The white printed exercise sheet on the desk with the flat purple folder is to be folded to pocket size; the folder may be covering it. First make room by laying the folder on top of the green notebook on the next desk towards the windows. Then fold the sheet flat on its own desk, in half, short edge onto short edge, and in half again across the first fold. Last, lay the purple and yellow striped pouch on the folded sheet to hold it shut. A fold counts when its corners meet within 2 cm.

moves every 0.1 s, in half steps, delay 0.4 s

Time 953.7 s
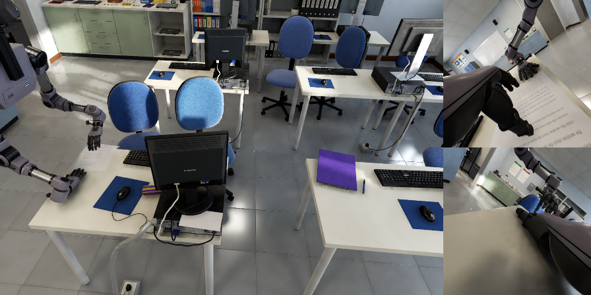C539 R279818541498590543496457590029t556604574i530643597m505654601r480645597l456622586e224737519 L291791606501591459496541591083t515502625i525404626m505404625r485404622l462406607e217734659

Ri500500498
Ri500498500r501495505
hold
Rm500496505
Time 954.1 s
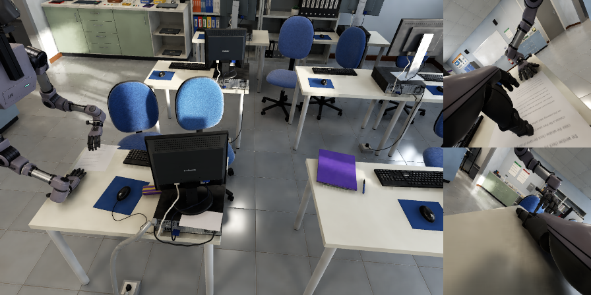C539 R279818541498590543496457590030t556604574i530644597m505654601r480645597l456622586e224737519 L291791606501591459496541591083t515502625i525404626m505404625r485404622l462406607e217734659

hold
Ri500499502m500495505r501494506
hold
Rm500496505r501494507
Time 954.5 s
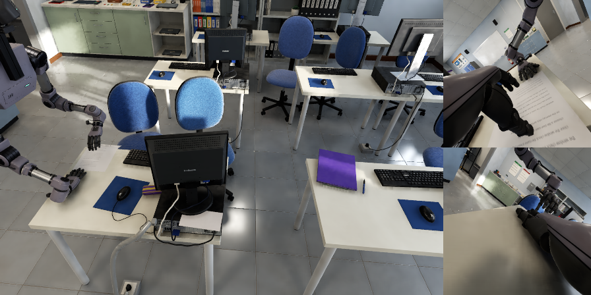C539 R279818541499590543496457590030t556604574i530643595m505654601r480645596l456622586e224737519 L291791606501591459496541591083t515502625i525404626m505404625r485404622l462406607e217734659

Ri500498503m500495506
hold
Ri500498503
Ri499497504
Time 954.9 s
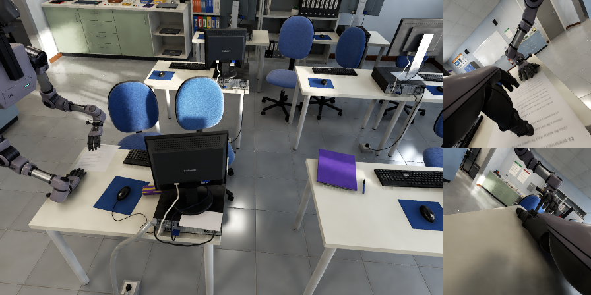C539 R279818541499590543496457590030t556604574i530643595m505654601r480645596l456622586e224737519 L291791606501591459496541591083t515502625i525404626m505404625r485404622l462406607e217734659

Ri500498503m500496504
hold
R498498500i500498503m500495505 L513488515496494499500
R498482500r501494507 L539468544490486500500
R505474515494502501500i500499501 L550458567484482498500
R516476537496506501500i500501499m500500501r500499501 L546460576480484497500
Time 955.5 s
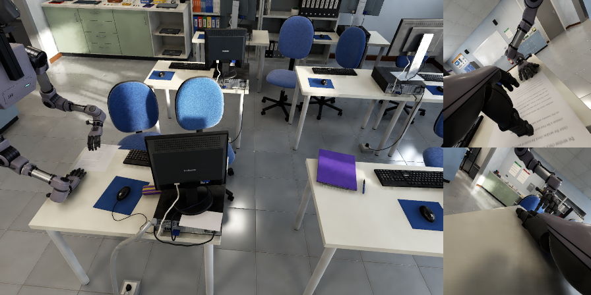C539 R279818541499590543496457590029t556604574i530643597m505654601r480645597l456622586e224737519 L291791606501591459496541591083t515502625i525404626m505404625r485404622l462406607e217734659

R528484558496510501500i500502498m500503497r500504496 L531468581476488497500
R539494579496514501500i500502498m500503496r499505495 L516478582474494496500
R544500584496514499500r500504495 L506500571472498496500
R539504571498510500500m500502498r500503496 L503530552470500495500
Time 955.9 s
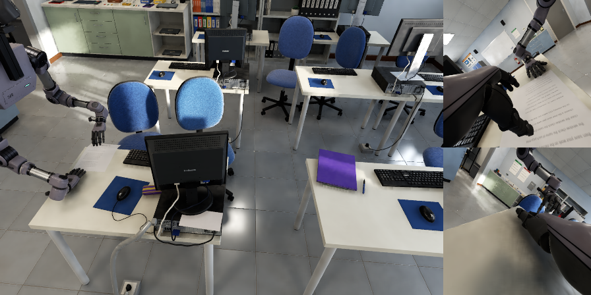C539 R279815541498591542496458591026t556604574i530641599m505650606r480640603l456622586e221738521 L297787612505589455491545589083t515502625i525404626m505404625r485404622l462406607e220731672

R529506552r500502497 L502554529466500494500
R524506540r500502497 L499566512468500495500
R521508535 L497568503472500496500
R518514531 L495562485474500496500
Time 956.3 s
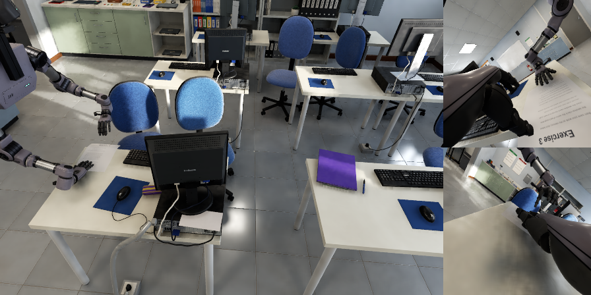C539 R287813558502592539505461592029t556604574i530643597m505652603r480644599l456622586e221738533 L302781630511578439486562577083t515502625i525404626m505404625r485404622l462406607e227721690

R512522521 L494552464478500497500
R506524508r500503497 L492536447486502499500
R500526500r500502498 L492520447492502500500
R498522500m500498502r500502497 L495506468
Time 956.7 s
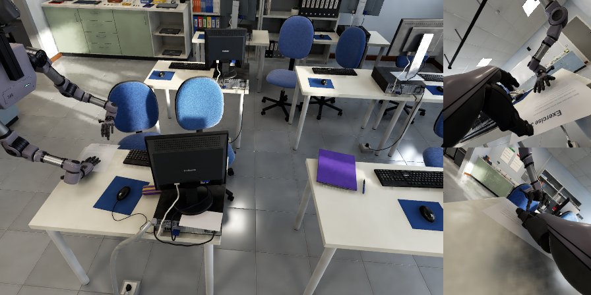C539 R292814568502592538507462592030t556604574i530643597m505654602r480643600l456622586e227737539 L302793634514561422489579560083t515502625i525404626m505404625r485404622l462406607e239727680

Rm500496505r500500499l500499501 L498492489
Ri499496504m500495505r500499500 L500466498
Rt499500500i499496505m500495506 L498442491502502500500
Ri499495505m500494506l500498502 L496434474508502502500
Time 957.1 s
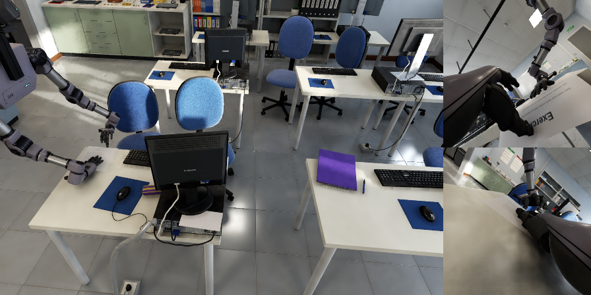C539 R294818571503591540506460591032t556604574i531646594m505657598r480647595l456623584e232736539 L301800624516550415491587549083t515502625i525404626m505404625r485404622l462406607e253731667

Ri499495506m500494507r500498501 L496434456512502501500
Rm500493508r500499500 L494440443514504501500
Rt500500501r500499499l500498502 L495446441514506501500
Ri499495506m500493508r500500499 L495450439514508501500
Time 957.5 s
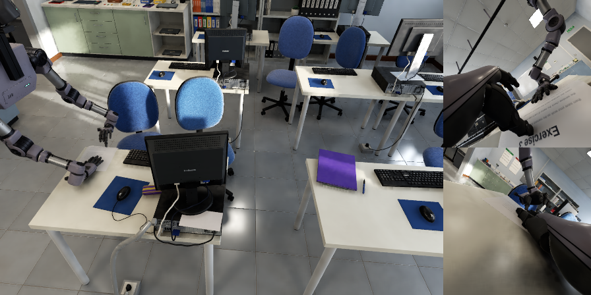C539 R295818571503591542506458591032t556604574i531645594m505656598r480647595l456623584e233736539 L301794622515551415491586550083t515502625i525404626m505404625r485404622l462406607e242731671

Ri499494507m500492509r500500498 L494454437514510501500
Rr500503494l500499502 L493464433514510501500
Ri499493507m500491510r500503493 L492474426512510501500
Ri499493508r500504492l500498503 L493488424510508500500
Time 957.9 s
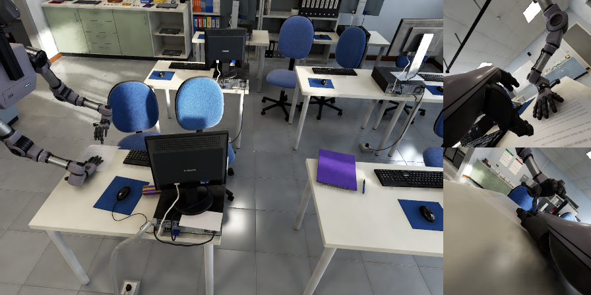C539 R295818571503591542506458590031t555604574i531645595m505656599r480646596l456622585e233736538 L301783613512559420492581558083t515502625i525404626m505404625r485404622l462406607e229730674

Rt501499500r500499500 L495500425508504500500
Rm500490511r500498504 L495514431506502501500
Rt500499500i499492508r500497505l500498502 L495524439506502501500
Rm500489511r500496505l500499501 L495530450
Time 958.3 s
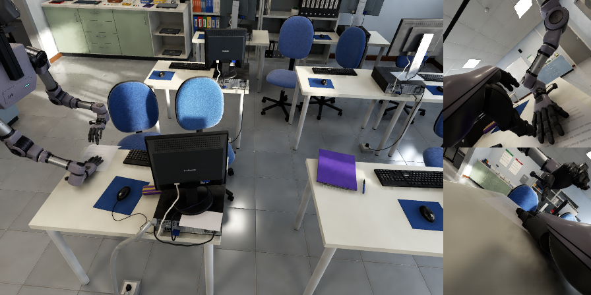C539 R295818571503591542506458590031t556604574i530645595m505655599r479648593l456623585e233736538 L299774597505568427496573568083t515502625i525404626m505404625r485404622l462406607e224734665

R495516495489502502500t500500501i499492508m500489511l500498501 L495530460504500499500
Rt499501500i499492509 L497520477
R495516495t500501500m500489512r500499502
Rm500488512l500499502
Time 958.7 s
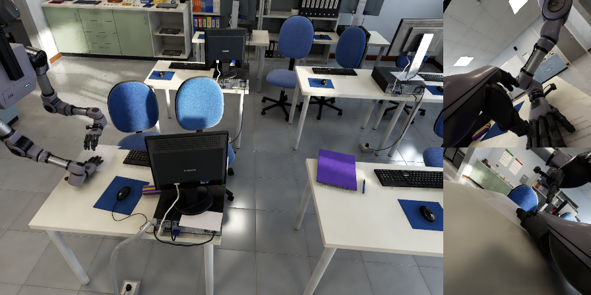C539 R295818571503590542506457590031t555604574i530644596m505655600r480647594l456622585e233736538 L298777582503572431497569572083t515502625i525404626m505404625r485404622l462406607e223737646

Ri499491509
Rt501499500m500487513r500498503
hold
Ri499491509m500487513l500499501
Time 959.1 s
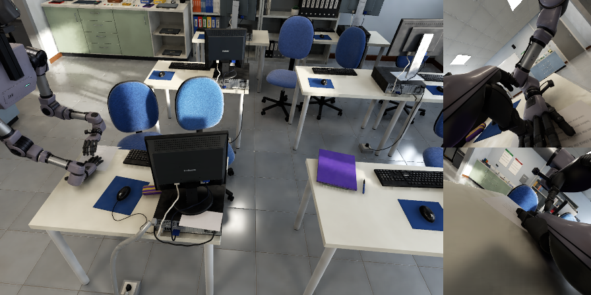C539 R295818571503591542506458590030t555604574i530644596m505655600r480646596l456622585e233736538 L298781576503573432497568573083t515502625i525404626m505404625r485404622l462406607e223738639

hold
Rm500487513r500499501
Rt500501500i499491509l500499500
Rm500486513r500498502
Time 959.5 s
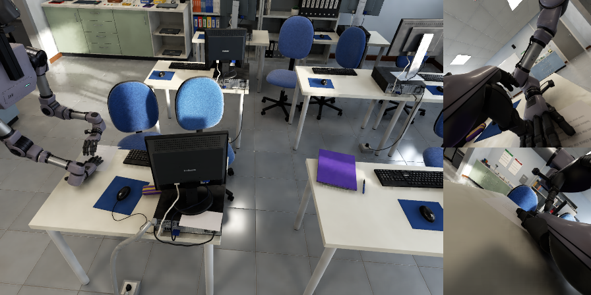C539 R295818571504590543506457590030t555604574i530644596m505654601r480646597l456622586e233736538 L298781576503573432497568573083t515502625i525404626m505404625r485404622l462406607e223738639

Rr500497502 L499498506
Rm500486514 L503490542504496501500
Ri499491509r500497503 L506480581508494502500
R495514495i499491510 L507476602510492502500
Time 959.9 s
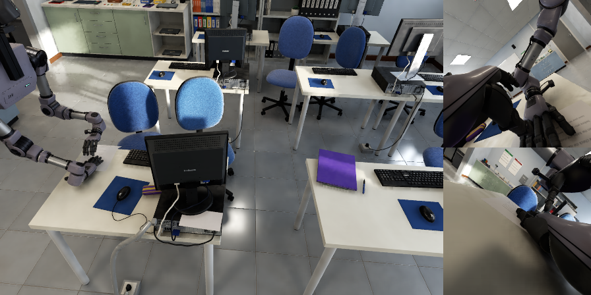C539 R295818571504590543506457590030t556604574i530644596m505654601r480646597l456621586e233736538 L298781576503573432497568573083t515502625i525404626m505404625r485404622l462406607e223738639

Rm500485514l500501500 L510476601508492500500
L507484594506492499500
L507494586506494501500
Ri499491509 L506502581504494501500
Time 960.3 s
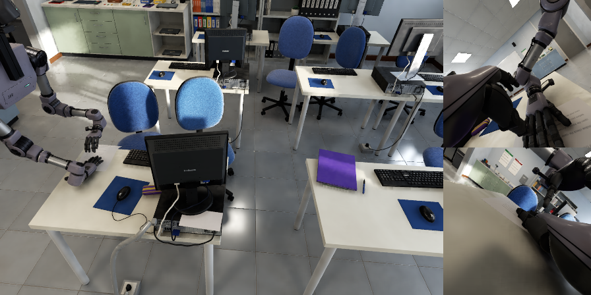C539 R295818571504590543506457590030t556604574i530643596m505654601r480645597l456621586e233736538 L298779585504575434495566575083t515502625i525404626m505404625r485404622l462406607e222737649

L507508577502494500500
R495516495 L505512575502494500500
L506512573502496500500
Ri499491508r500499502 L506512573502496500500
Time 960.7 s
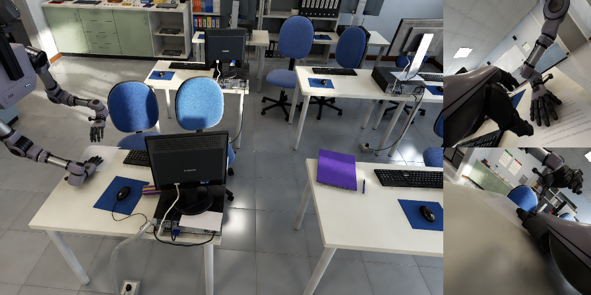C539 R295817571504590543506457590029t555604574i530643598m505653602r480644598l456622586e232736538 L300775606507579439491561579083t515502625i525404626m505404625r485404622l462406607e222731672

L505510569502496500500
Ri499492507 L502506544502496500500
L501502513
hold
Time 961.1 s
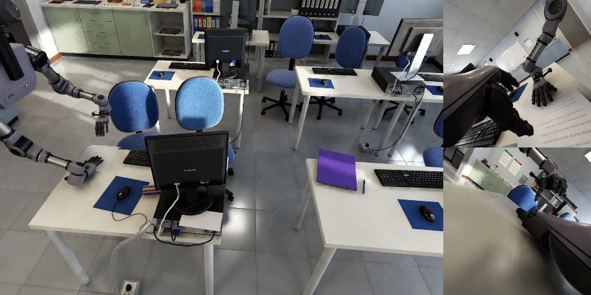C539 R295817571504590543506457590029t555604574i530643598m505653602r480644598l456622586e232736538 L302777623509580441487560579083t515502625i525404626m505404625r485404622l462406607e225722688

Ri499492508
Ri499493508r500498501
hold
L498500498
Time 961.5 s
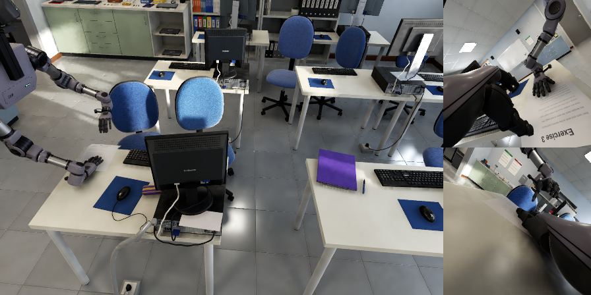C539 R295817571504590543506457590029t555604574i530642597m505653602r480645598l456622586e232736538 L302778633511581442485559579083t515502625i525404626m505404625r485404622l462406607e227717695

L498502498
hold
Rm500486514r500499502
Ri499492507 L498500500
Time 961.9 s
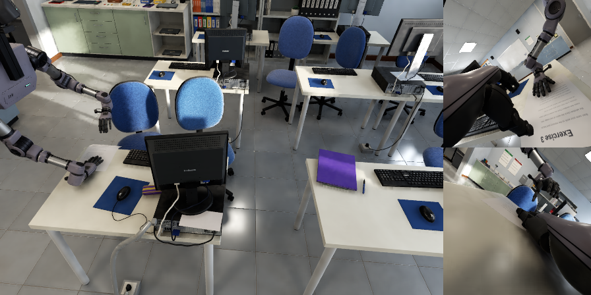C539 R295817571504590543506457590029t555604574i530643597m505653602r480644597l456622586e232736538 L303778632511581442485559579083t515502625i525404626m505404625r485404622l462406607e227717695

hold
hold
Ri499492508
Ri499491509
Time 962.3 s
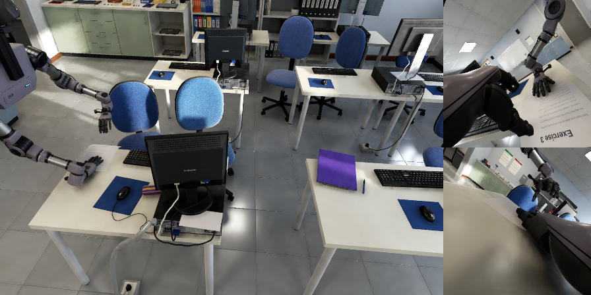C539 R295817571504590543506457590029t555604574i530643597m505654602r480645597l456622586e232736538 L303778632511581442485559579083t515502625i525404626m505404625r485404622l462406607e227718694

R496516491m500485514 L498524502494500499500
R495516485i499492509 L495566503481496496500
R495516478 L494594499473494494500
R495516476i499492508 L494596492475496494500
R494516480i499492508 L495586485478498497500
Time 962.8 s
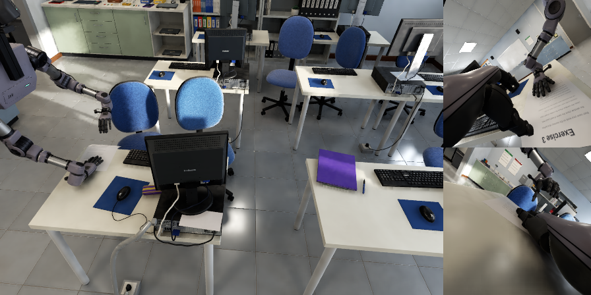C539 R295817571504590543506457590029t555604574i530643597m505654602r480645598l456622586e232736538 L302779632511581442485559579083t515502625i525404626m505404625r485404622l462406607e227717695

L496574474484498498500
Rm500484514 L495550460490500498500
L494524445494502499500
L496496448496500501500
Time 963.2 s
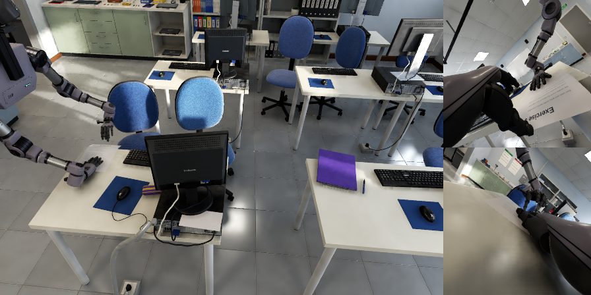C539 R295817569504590543506457590029t555604574i530643597m505654601r480645597l456622586e232736537 L302797632516568428486573566083t515502625i525404626m505404625r485404622l462406607e233727682

L495466466496500501500
L493446484494500501500
L496438491494500499500
Rm500484515 L496438481494500499500
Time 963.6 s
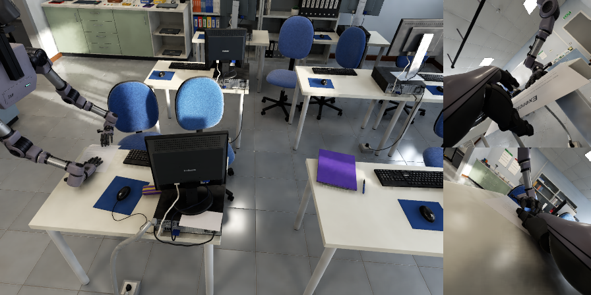C539 R295817569504590543506457590029t555604574i530643597m505654601r480645597l456622586e232736537 L301805622517561423487579560083t515502625i525404626m505404625r485404622l462406607e245732669

R494516490 L497438469496502499500
L495442458500504500500
L497446450506506501500
Rm500483515 L495450441510508502500
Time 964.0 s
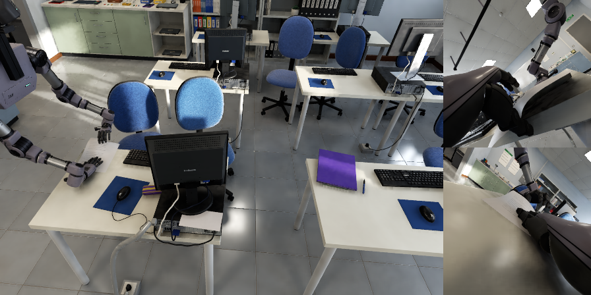C539 R295817569504590543506457590029t555604574i530643597m505654601r480645597l456622586e232736537 L301795618518559421488581557083t515502625i525404626m505404625r485404622l462406607e235732672

Rr500498502 L496454437512510503500
L495462433514510501500
L496472429512510501500
L495482425510508500500
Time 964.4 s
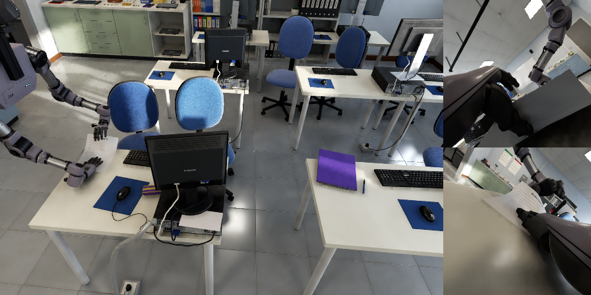C539 R295817569504590543506457590029t555604574i530643597m505654601r480645597l456622586e232736537 L300781609514561422489580560083t515502625i525404626m505404625r485404622l462406607e227731674

L497494425510506502500
Rm500483516 L496508427508504502500
L497518434506502499500
L494526443506500499500
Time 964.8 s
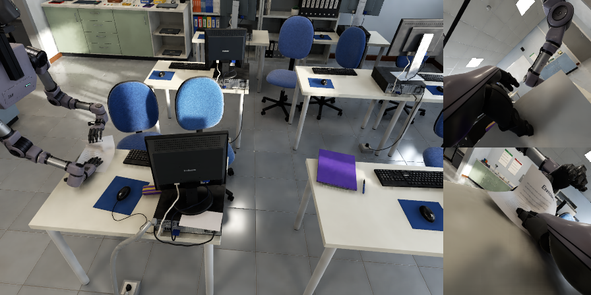C539 R295817569504590543506457590029t555604574i530643597m505654601r480645597l456622586e232736537 L300774595508568427493573568083t515502625i525404626m505404625r485404622l462406607e223734665

Ri499492507 L497530452
L496528464502500500500
hold
Ri499493508
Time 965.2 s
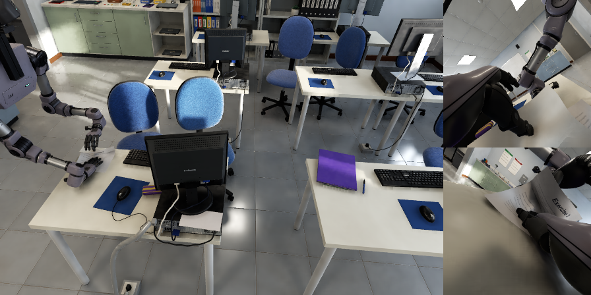C539 R295817569504590543506457590029t555604574i530643597m505654601r480645597l456622586e232736537 L299776582506572431494570571083t515502625i525404626m505404625r485404622l462406607e222737646

Ri499493507m500482516 L498500500
Ri499493508
hold
Ri499492508
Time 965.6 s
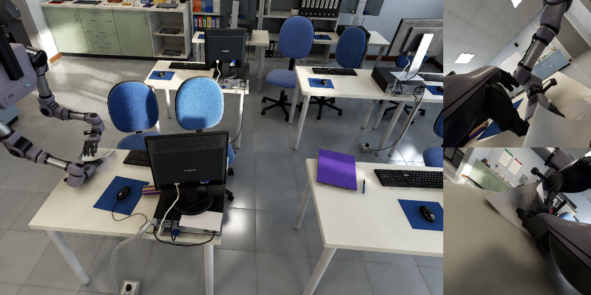C539 R295817569504590543506457590029t555604574i530643597m505654602r480645597l456622586e232736537 L299781575506573432494568573083t515502625i525404626m505404625r485404622l462406607e222738638

Ri499493508
hold
hold
hold
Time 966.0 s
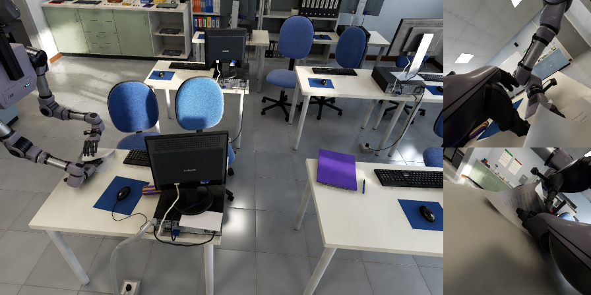C539 R295817568504590543506457590029t555604574i530643597m505654602r480645597l456622586e232736537 L299781575506573432494568573083t515502625i525404626m505404625r485404622l462406607e222738638

Ri499492508m500482516
hold
hold
Ri499494506
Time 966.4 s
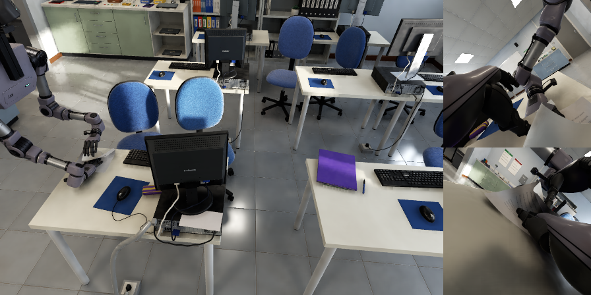C539 R295817568504590543506457590029t555604574i530643598m505654602r480645598l456622586e233736536 L299781575506573432494568573083t515502625i525404626m505404625r485404622l462406607e222738638

hold
hold
Ri499493507
L499494504
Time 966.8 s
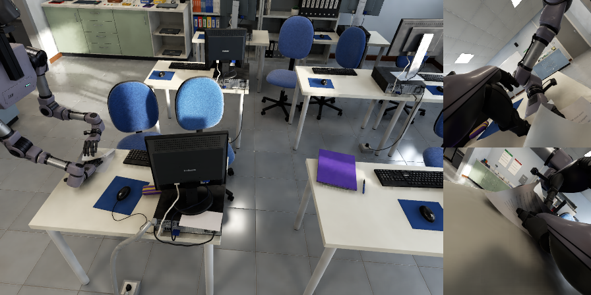C539 R295817568504590543506457590029t555604574i530643598m505654602r480644598l456622586e233736536 L299781575506573432494568573083t515502625i525404626m505404625r485404622l462406607e222738638

L502474519
R493514494i499493506 L501460533498500502500
L500458543496500501500
Rm500482516 L501466548494500499500
Ri499492508 L502474554494500499500
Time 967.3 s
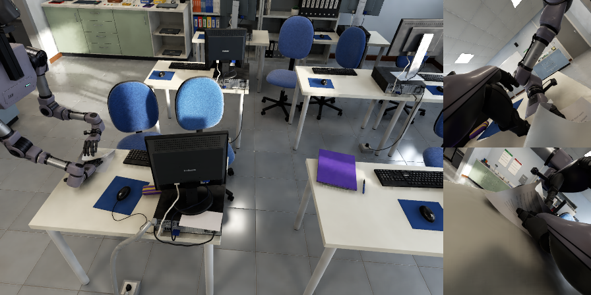C539 R295817568504590543506457590029t555604574i530643597m505654602r480644598l456622586e232736537 L299780575506573432494568573083t515502625i525404626m505404625r485404622l462406607e222738638

Ri499493507 L501482560494498501500
L502494562492494500500
Ri499492508 L502506562490492500500
L500516562490490500500
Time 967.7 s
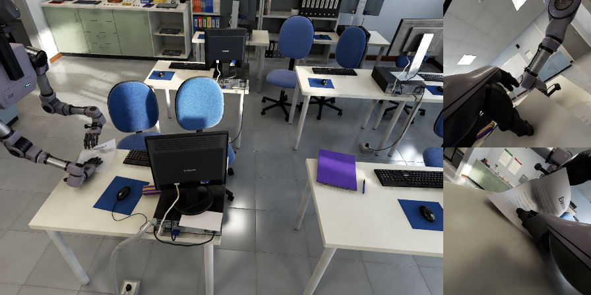C539 R295817568504590543506457590028t555604574i530642597m505653602r480644598l456622586e232736537 L300772584506572430494570571083t515502625i525404626m505404625r485404622l462406607e221737649

Rr500499501 L501526560490490498500
L501532551490492498500
Ri499493508 L501538548490492498500
L500542543490492500500
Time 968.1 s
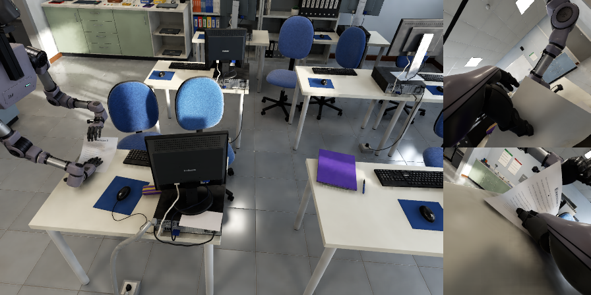C539 R295817568504590543506457590028t555604574i530642597m505653602r480644598l456622586e232736537 L300770597509568427492574567083t515502625i525404626m505404625r485404622l462406607e222733667

Ri499494507m500483515r500500501 L500536537492492500500
Ri499495506 L500520518496496499500
Rr501500500 L499506504
Ri499495505r500501498
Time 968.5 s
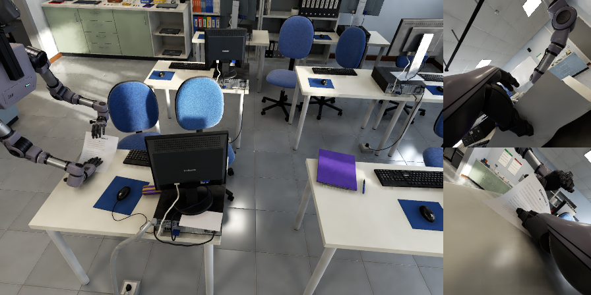C539 R295817569504590543506457590028t555604574i530642598m505653602r480644598l456622586e232736537 L301775608514563423489578562083t515502625i525404626m505404625r485404622l462406607e224729677

Ri499493508r500502497
Ri499493507r500501498
Ri499494506r500501498
Ri498491509r500501497
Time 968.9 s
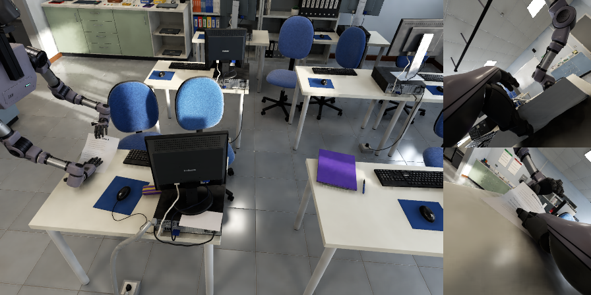C539 R295817568504590543506457590029t555604574i530643598m505653602r480645598l456622586e232736537 L301780614518559421487581557083t515502625i525404626m505404625r485404622l462406607e226729678

R493516494i499495504r500501497
Ri499496503m500484514r500501497
Ri499496503r500502495 L497496495
Ri499496502m500485513r500504493 L496478483500504500500
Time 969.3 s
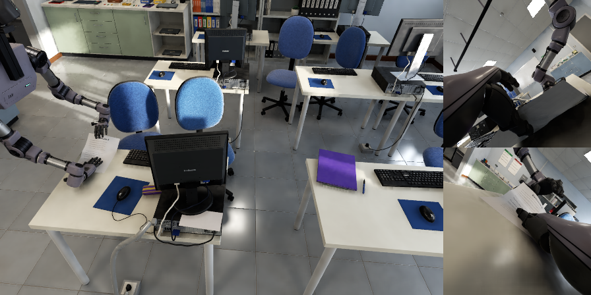C539 R295817568504590543506457590028t555604574i530642599m505652603r480644599l456622586e232736537 L301780614518559421487581558083t515502625i525404626m505404625r485404622l462406607e226729678

Ri499496502 L495464470500506500500
Rr500500501 L497462460502508500500
Ri499494504r500498504 L496468454506510501500
L497472448508510502500
Ri499495504m500484515 L496478446508508502500
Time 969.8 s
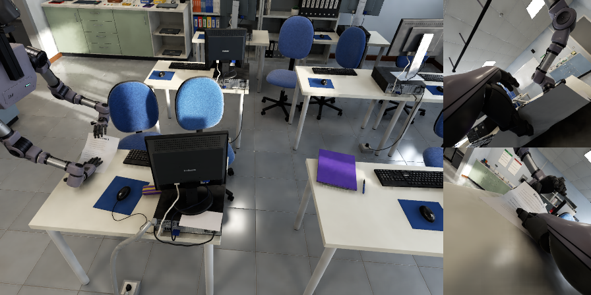C539 R295817568503590543506457590029t555604574i530643597m505653602r480646594l456622586e232736537 L301777611516559421488581558083t515502625i525404626m505404625r485404622l462406607e225729678

Ri499496505 L495488441510508502500
Ri499497504 L496496444512508501500
Ri499496506 L496502444510506500500
Ri499495506 L496510448510502500500
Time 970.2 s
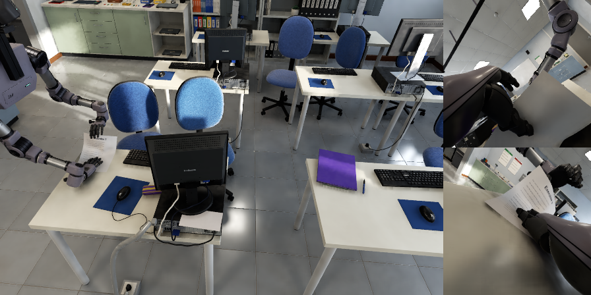C539 R295817568504591542506457590028t555604574i530642596m505653602r480645597l456622586e232736537 L300771601510563423491578562083t515502625i525404626m505404625r485404622l462406607e223731673

Ri499494507r500499501 L497516448510502500500
Rm500483516 L498516456508500502500
L497510477504500501500
hold
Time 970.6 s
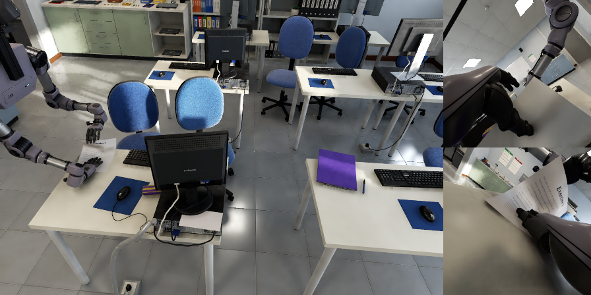C539 R295817568504591542506458590029t555604574i530643596m505654601r480645597l456622586e232736537 L300770589506569427494573568083t515502625i525404626m505404625r485404622l462406607e222735660

hold
Ri499494507
hold
Ri499495506m500483516
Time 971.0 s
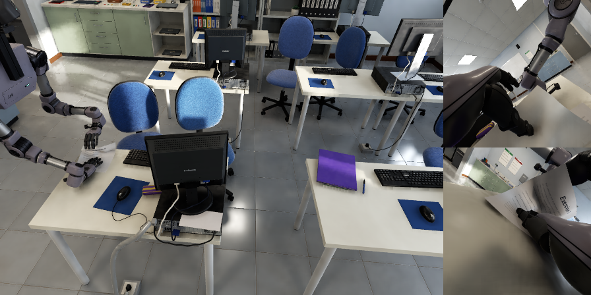C539 R295817568504591542506458590029t555604574i530643597m505654601r480645597l456622586e232736537 L299773582506572431494570572083t515502625i525404626m505404625r485404622l462406607e221737647

Ri499496505
Ri499496505 L498502502
Rm500482515
Ri499496505
Ri499495505
Ri499494506
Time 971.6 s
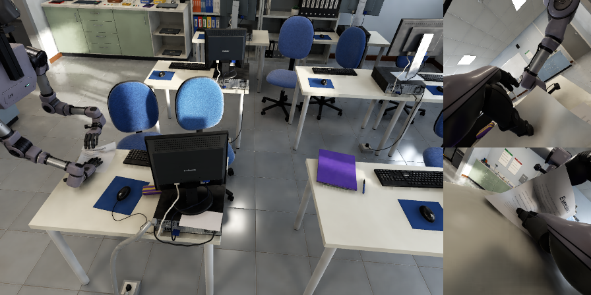C539 R295817568504590542506457590029t555604574i530643597m505654602r480645597l456622586e232736537 L299773582506572431494570572083t515502625i525404626m505404625r485404622l462406607e221737647

Ri499493507
Ri499496504
hold
Rm500483516
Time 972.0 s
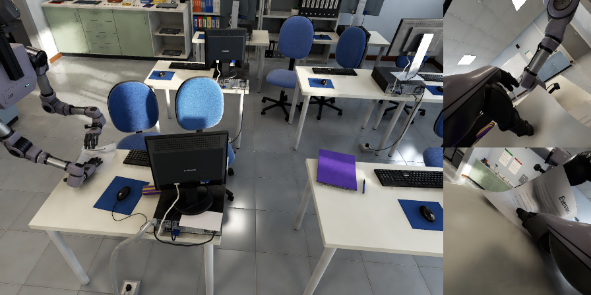C539 R295817568504590542506457590029t555604574i530643597m505653602r480645597l456622586e232736537 L299773583506572431494570572083t515502625i525404626m505404625r485404622l462406607e221737648

Ri499496505
Ri499496505
hold
Ri499496504
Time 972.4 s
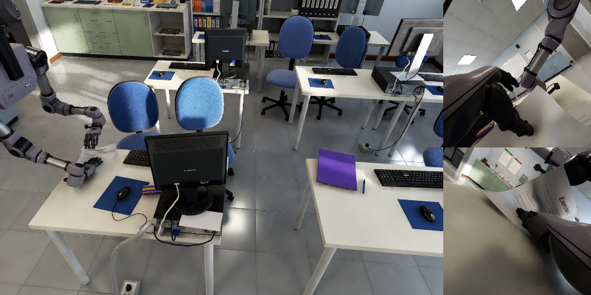C539 R295817568504590542506457590029t555604574i530643597m505653602r480645597l456622586e232736537 L299773583506572431494569572083t515502625i525404626m505404625r485404622l462406607e221737648

Ri499497503 L502492517498500502500
Ri499496504 L507478543494500501500
Ri499495505 L508476563490498500500
Ri499495505 L509486570486494499500
Rm500482516 L508502572486490499500
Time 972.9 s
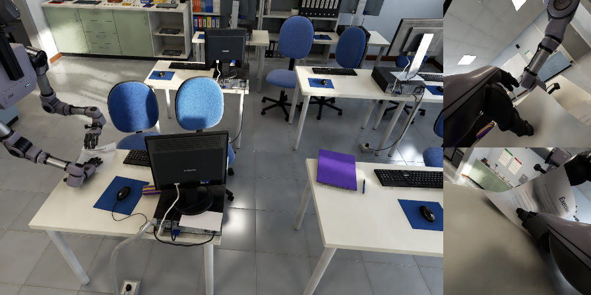C539 R295817568504590542506457590029t555604574i530643597m505654602r480645597l456622586e232736537 L299773583506572431494570572083t515502625i525404626m505404625r485404622l462406607e221737648

L509516570486490499500
L510530566488488499500
Ri499495505 L509540559490488498500
Ri499495505 L505546550492490498500
